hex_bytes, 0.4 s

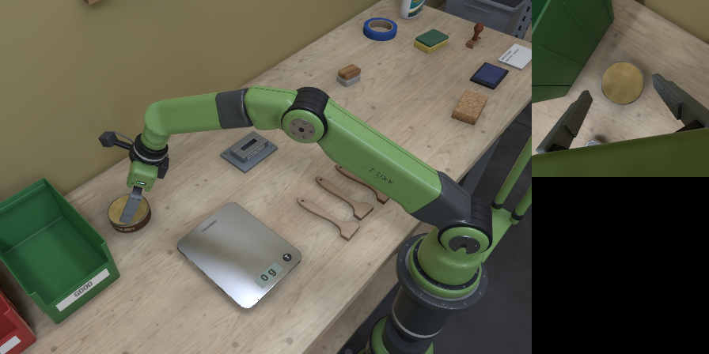R -301 723 610, -46 89 -3, -7 0 100, 104. Camera 796, -1 74 68, 100 2 0

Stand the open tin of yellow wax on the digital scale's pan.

78C8189E3800800800000
